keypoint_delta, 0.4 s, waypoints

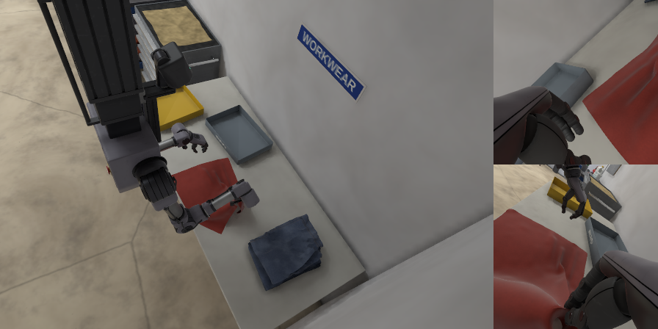R 174 1447 782, 0 100 0, -24 0 97, 0, tips 13 38 125, 21 50 125, 5 51 127, -11 47 122, -28 48 109. L -51 1512 1128, 5 100 1, -95 6 -29, 27, tips 15 -26 124, 22 -68 125, 5 -68 125, -13 -68 122, -33 -69 109. Base. Camera 2415, 13 81 57, 99 -16 0

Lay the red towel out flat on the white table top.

R512556496601475487600482486t504525490i499486494m500492496r499501500l500501500 L500500500496500499504500501t500500500i500500500m500500500r500500500l500500500
